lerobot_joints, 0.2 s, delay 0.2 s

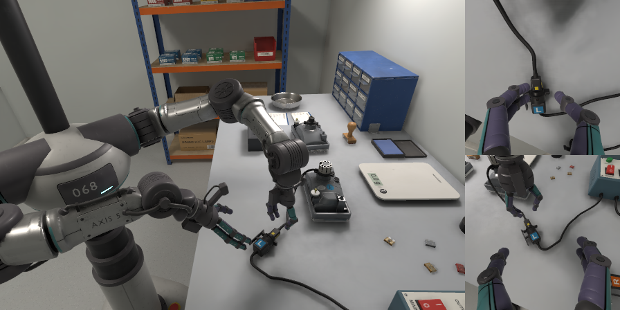R joints 98 -2 88 76 -95 -45 106, 385 171 131, 32 65 -69, 92 -40 4, 80, tips 0 -46 96, 8 45 97, -8 45 97. L joints 118 46 46 74 118 74 9, 402 294 66, 1 -5 -100, 99 -13 1, 28, tips 0 20 96, 8 -20 97, -8 -19 97. Torso joints 232. Camera 659 -64 528, -64 55 -54, 68 73 -5
{"right_j1.pos": 98.5, "right_j2.pos": -1.8, "right_j3.pos": 87.5, "right_j4.pos": 75.6, "right_j5.pos": -94.9, "right_j6.pos": -44.7, "right_j7.pos": 105.6, "right_grip.pos": 96, "right_thumb_x.pos": 0.0, "right_thumb_y.pos": -46.0, "right_thumb_z.pos": 96.2, "right_index_x.pos": 7.6, "right_index_y.pos": 45.0, "right_index_z.pos": 96.8, "right_middle_x.pos": -7.6, "right_middle_y.pos": 45.3, "right_middle_z.pos": 96.9, "left_j1.pos": 118.5, "left_j2.pos": 46.1, "left_j3.pos": 46.3, "left_j4.pos": 74.4, "left_j5.pos": 117.9, "left_j6.pos": 74.0, "left_j7.pos": 9.1, "left_grip.pos": 34, "left_thumb_x.pos": 0.0, "left_thumb_y.pos": 19.9, "left_thumb_z.pos": 95.8, "left_index_x.pos": 7.6, "left_index_y.pos": -19.9, "left_index_z.pos": 97.1, "left_middle_x.pos": -7.6, "left_middle_y.pos": -19.4, "left_middle_z.pos": 96.7, "t1.pos": 232.2}

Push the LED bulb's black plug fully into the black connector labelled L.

{"right_j1.pos": 98.5, "right_j2.pos": -1.8, "right_j3.pos": 87.5, "right_j4.pos": 75.6, "right_j5.pos": -94.9, "right_j6.pos": -44.7, "right_j7.pos": 105.6, "right_grip.pos": 96, "right_thumb_x.pos": 0.0, "right_thumb_y.pos": -46.5, "right_thumb_z.pos": 96.2, "right_index_x.pos": 7.6, "right_index_y.pos": 45.2, "right_index_z.pos": 96.7, "right_middle_x.pos": -7.6, "right_middle_y.pos": 45.3, "right_middle_z.pos": 97.0, "left_j1.pos": 133.9, "left_j2.pos": 55.0, "left_j3.pos": 42.8, "left_j4.pos": 94.1, "left_j5.pos": 105.7, "left_j6.pos": 71.0, "left_j7.pos": 20.1, "left_grip.pos": 70, "left_thumb_x.pos": 0.0, "left_thumb_y.pos": 36.1, "left_thumb_z.pos": 95.9, "left_index_x.pos": 7.6, "left_index_y.pos": -35.3, "left_index_z.pos": 97.2, "left_middle_x.pos": -7.6, "left_middle_y.pos": -35.3, "left_middle_z.pos": 96.8, "t1.pos": 232.2}
